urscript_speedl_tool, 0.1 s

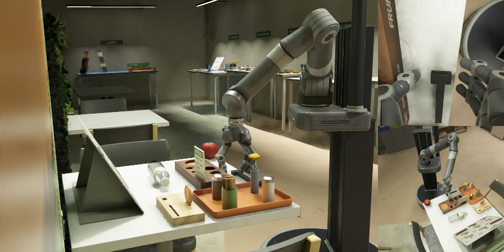R 173 463 1537, 0 100 0, 94 0 34, 76, tips 0 -53 176, 30 45 178, 0 46 179, -30 44 178. Base. Camera 1214, -1 18 98, 100 3 0

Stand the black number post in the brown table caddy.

speedl(in_tool([0.000, 0.000, 0.000, 0.00, 0.00, 0.00]), a=5)
rq_move(145)
set_thumb([0.000, 0.000, 0.000])
set_index([0.000, -0.010, 0.001])
set_middle([0.000, 0.019, -0.005])
set_ring([0.000, -0.010, 0.000])
set_base([0.000, 0.000, 0.00])
